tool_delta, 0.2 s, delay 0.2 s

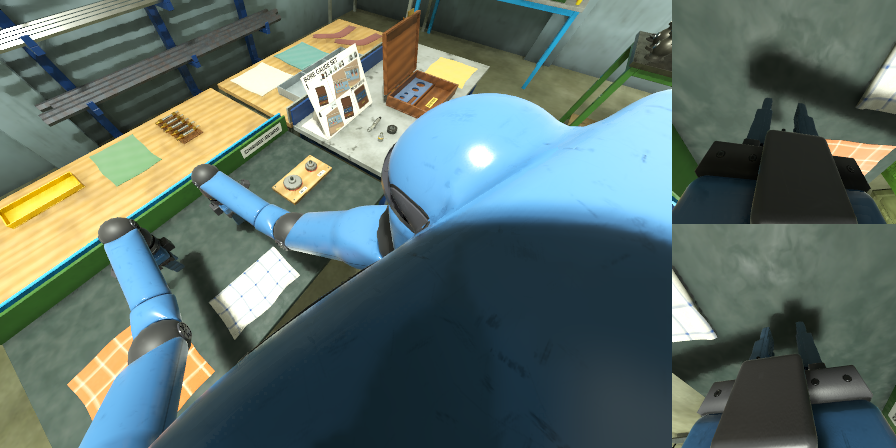R -376 719 442, 0 100 0, -73 0 68, 34. L -541 719 261, 0 100 0, 74 0 -68, 34. Base. Camera 804, 0 87 50, 100 0 0

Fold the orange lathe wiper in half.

R501500500500500500500 L499500500500500500500 B494549507
